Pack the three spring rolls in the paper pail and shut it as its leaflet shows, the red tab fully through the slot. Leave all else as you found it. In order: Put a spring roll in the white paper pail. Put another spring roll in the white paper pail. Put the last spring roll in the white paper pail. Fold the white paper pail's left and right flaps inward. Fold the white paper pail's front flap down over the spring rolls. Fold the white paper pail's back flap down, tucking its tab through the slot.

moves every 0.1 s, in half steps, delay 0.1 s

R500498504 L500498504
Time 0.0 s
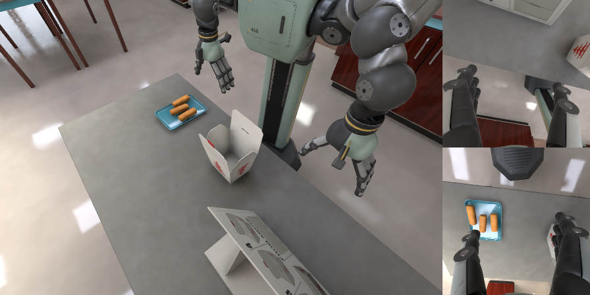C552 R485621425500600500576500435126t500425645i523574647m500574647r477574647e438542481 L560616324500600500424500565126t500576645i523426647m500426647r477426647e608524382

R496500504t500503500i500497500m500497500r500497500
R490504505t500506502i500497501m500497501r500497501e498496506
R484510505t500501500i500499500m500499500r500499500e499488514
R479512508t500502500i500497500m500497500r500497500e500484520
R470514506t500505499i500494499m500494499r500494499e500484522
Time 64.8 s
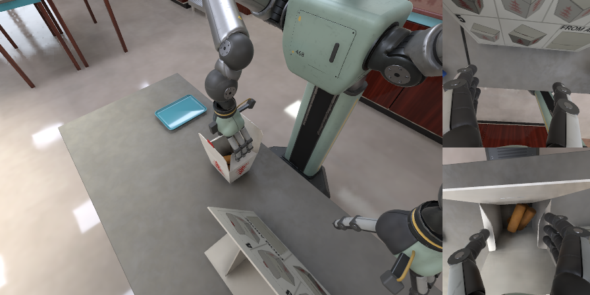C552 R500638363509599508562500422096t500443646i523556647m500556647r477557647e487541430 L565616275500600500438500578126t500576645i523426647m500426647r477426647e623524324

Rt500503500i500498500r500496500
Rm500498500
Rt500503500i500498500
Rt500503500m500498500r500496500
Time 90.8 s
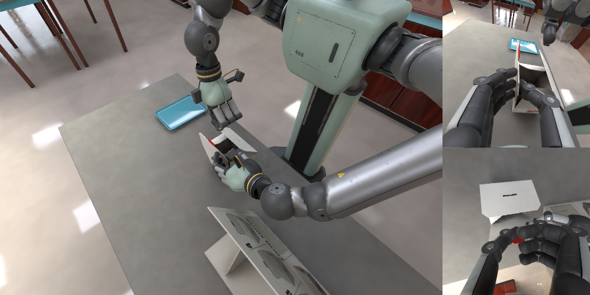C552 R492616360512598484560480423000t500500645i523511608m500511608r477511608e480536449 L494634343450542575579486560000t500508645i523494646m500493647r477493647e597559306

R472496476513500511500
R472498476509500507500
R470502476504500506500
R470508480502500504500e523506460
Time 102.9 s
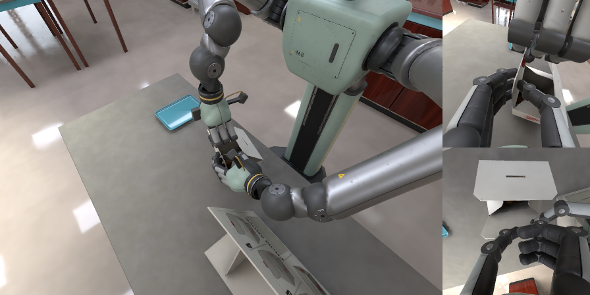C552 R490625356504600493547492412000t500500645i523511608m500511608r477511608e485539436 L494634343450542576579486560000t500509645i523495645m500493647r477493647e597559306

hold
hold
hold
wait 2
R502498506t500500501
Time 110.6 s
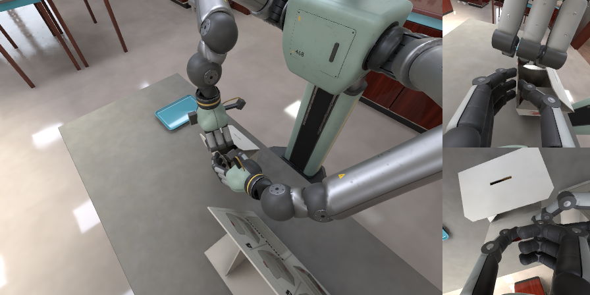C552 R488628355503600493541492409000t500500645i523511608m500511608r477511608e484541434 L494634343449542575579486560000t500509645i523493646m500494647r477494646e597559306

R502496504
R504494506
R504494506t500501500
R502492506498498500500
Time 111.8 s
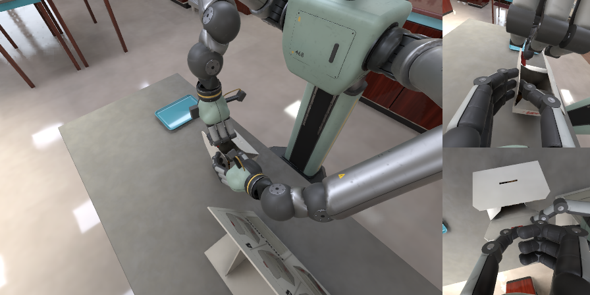C552 R489623356504600492550491414000t500501645i523511608m500511608r477511608e486537437 L494634343450542576579486560000t500509645i523496645m500494647r477492646e597559306

R500488500500496500500
R498488500500496500500
R498488500500494500500
R500488502500494500500
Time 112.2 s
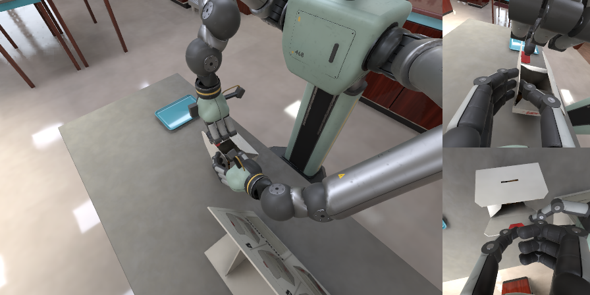C552 R488621355504600492553491416000t500500645i523511608m500511608r477511608e487536437 L494634343450542576579486560000t500509645i523496645m500494647r477492646e597559306

R502488502500496500500
R500490502500496500500
R500492502
hold
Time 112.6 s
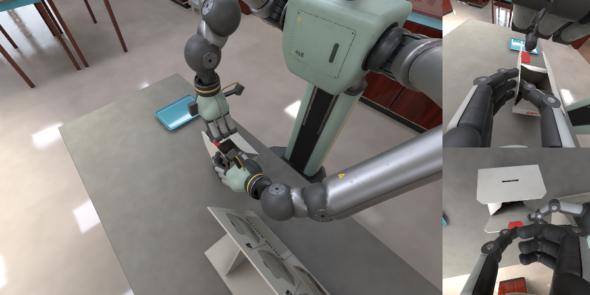C552 R489619355505600492556491418000t500500645i523511608m500511608r477511608e488535436 L494634343450542576579486560000t500509645i523496645m500494647r477492646e597559306

R500498504
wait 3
Lt500496498i500503499m500501499r500502500
Lt500501500i500501500m500501500r500501500
Li500499500m500499500r500499500
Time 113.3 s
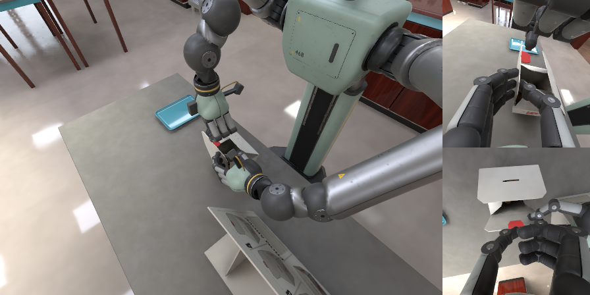C552 R488618355505600492556491418000t500500645i523511608m500511608r477511608e488535436 L494634343450542576579486560000t500509645i523496645m500494647r477492647e597559306

Lm500499500
Lt500501500i500498500m500498500r500498500
Li500498500m500498500
Lt500505500i500494500m500495500r500495500
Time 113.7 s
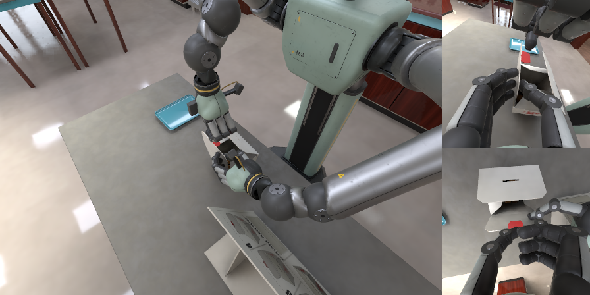C552 R488619355505600492556491418000t500500645i523511608m500511608r477511608e488535436 L494634343450542575579486560001t500511645i523494645m500492647r477491647e597559306

Lt500508500i500490501m500491500r500492500
Li500490502m500491500
hold
Li500496501
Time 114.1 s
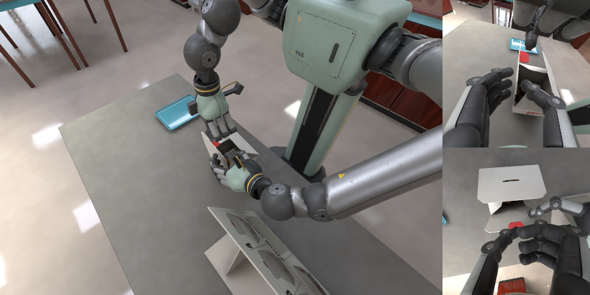C552 R488618355505600492556491418000t500500645i523511608m500511608r477511608e488535436 L494634343450542575579486560017t500518645i523484646m500483647r477483647e597559306

hold
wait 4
R498498502498498498500 L504496498
R496498502 L509492491
R494500502496498496500 L515488483
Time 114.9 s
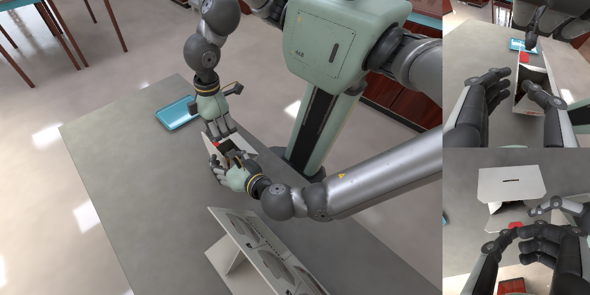C552 R488618355505600492557490418000t500500645i523511608m500511608r477511608e488535437 L494634343450542576579486560019t500519645i523482647m500482647r477482647e597559306

R492500503494496496500 L518486479
R490500503492494495500 L518482473
R492500503492494495500 L520480472
R492500503494494494500 L522478476500496500500
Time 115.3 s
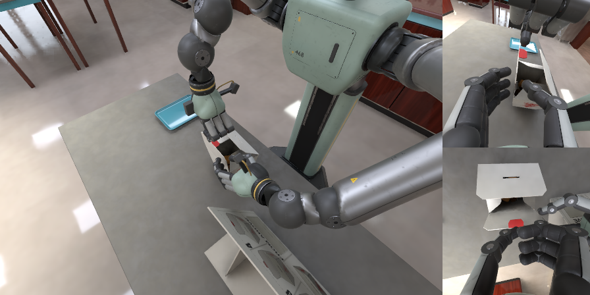C552 R486619354509599488559485421000t500500645i523511608m500511608r477511608e484537440 L498630337449542575579487560020t500519645i523482647m500482647r477482647e602557305

R492498503493494492500 L525480484498492498500t500499500m500501500
R492498503493494492500 L528484498496488498500
R490498503492494495500 L529488510496484496500i500501500m500502500r500501500
R490500503492496495500 L529488518494480496500m500501500
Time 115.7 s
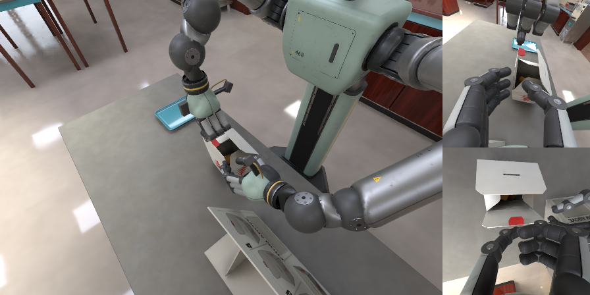C552 R485619354514598484561479424000t500500645i523511608m500511608r477511608e482538442 L503627333446543572575487565019t500519645i523482647m500483647r477482647e609554306

R492500503492496495500 L530490520494480494500t500499500i500502500m500501500r500502500
R494502502494494494500 L530490520494480494500m500501500
R494502500494494494500 L529488518494480496500t500498500i500502500m500502500r500502500
R494502500492494495500 L528488520494480496500
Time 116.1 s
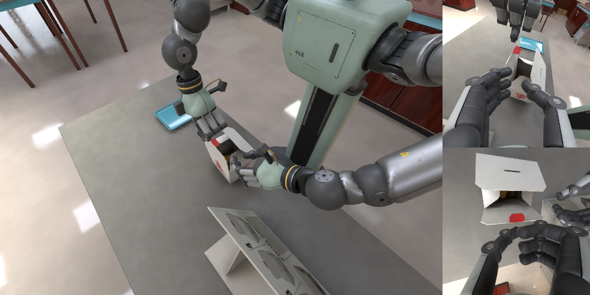C552 R483619354519596479563472428000t500500645i523511608m500511608r477511608e478541446 L510625337436548560563488577016t500518645i523484647m500484647r477484647e621544309

R494502502491494493500 L524490524496482494500t500498500i500502500m500502500r500502500
R492504505493494492500 L521494533496484496500t500496499i500502499m500502499r500502499
R490504503494496494500 L517496539496484496500t500498500i500502500m500502500r500502500
R492506501492496495500 L515498543496484496500t500497499r500502500
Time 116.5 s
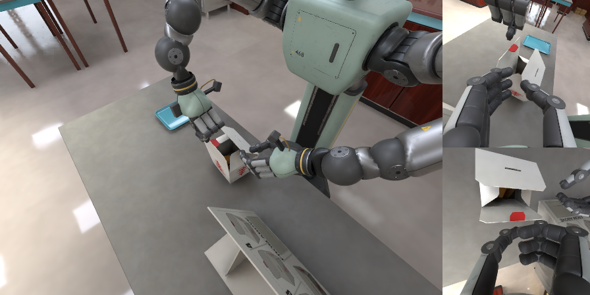C552 R482620354524594475565465432000t500500645i523511608m500511608r477511608e476543448 L514624341431552550553489584012t500516645i523486647m500486647r477486647e627540312

R494506502494496496500 L515498545496486496500t500499500r500501500
R496510504496496496500 L515500545496486496500t500498500
R498512504 L513500545496486496500t500495499i500502499m500502499r500502499
R500516504498498498500 L509502541496488498500t500501500i500501500m500501500r500501500
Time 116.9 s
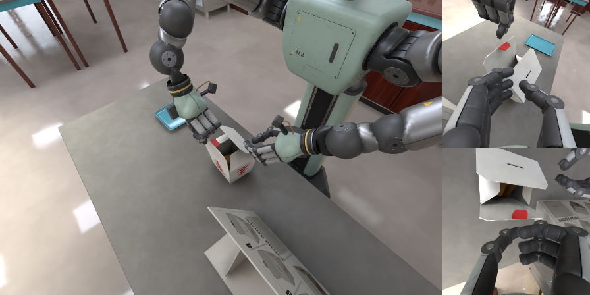C552 R480622353528592472566460436000t500500645i523511608m500511608r477511608e473546450 L517624350427555540542490590009t500514645i523487647m500487647r477487647e630536315

R502518504 L505502540496490498500t500498499i500502499m500502499r500502499
R504518504 L497508534498494498500t500500501i500501500m500501500r500501500e479506492
R504516506 L490512529t500499500e477522482
R502512504 L490512521500498500500t500496499i500502500m500502500r500501500e477518484
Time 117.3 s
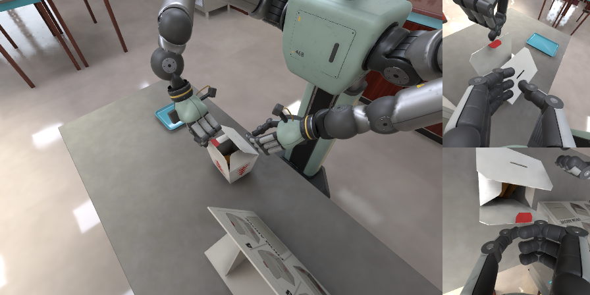C552 R481626354529591472566459437000t500500645i523511608m500511608r477511608e472549451 L517626358425557533535492593005t500512645i523489646m500489646r477489646e626536314

R500510502 L491508517t500492497i500504499m500504499r500503499
L497502512t500501500i500501500m500501500r500500501
Lt500503501
Lr500499501
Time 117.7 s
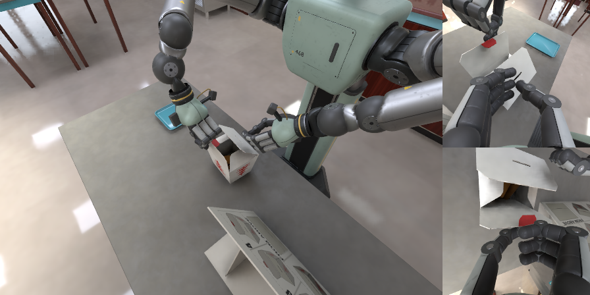C552 R480628354529591472566459437000t500500645i523511608m500511608r477511608e471549450 L516627361425557533534491594000t500508643i523491646m500491646r477490646e623537313

Lm500499501
L500500502
hold
hold
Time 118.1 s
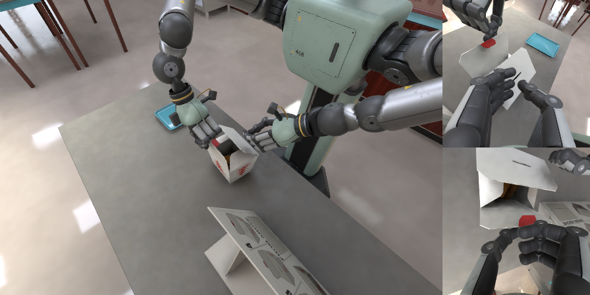C552 R481628354529591472566459437000t500500645i523511608m500511608r477511608e471549450 L516627361425557533534491594004t500512645i523490646m500490647r477489647e623537313

L502500502
L502502502
L502504502
L500506502
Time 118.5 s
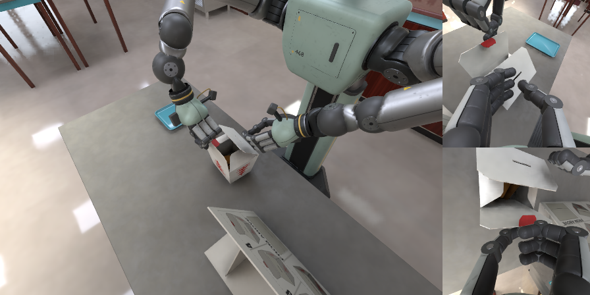C552 R481628354529591472566459437000t500500645i523511608m500511608r477511608e471549450 L516628361425557533534492593004t500512645i523490646m500490647r477489647e623537313

L500510500
L500510500
L502510500
L502512502
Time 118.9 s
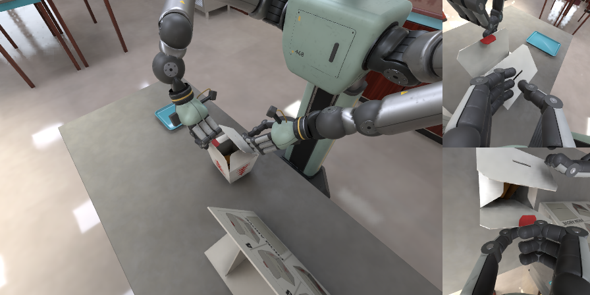C552 R481628354529591472566459437000t500500645i523511608m500511608r477511608e471549450 L516630361425557533535491593004t500512645i523490646m500490647r477489647e622539312

L500512502500502500500
L498510500
L498508500
L498510502
